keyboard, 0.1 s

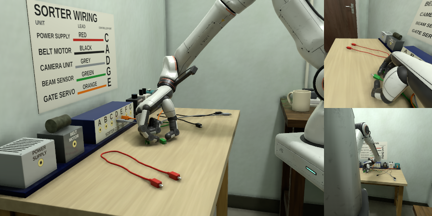R -6 301 923, 20 90 -38, -82 -6 -57, 10, tips 24 44 154, 25 89 157, 9 61 105, -14 57 94, -30 56 85. Base. Camera 303, -1 20 98, 100 3 0

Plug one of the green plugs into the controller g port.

> f1 x1
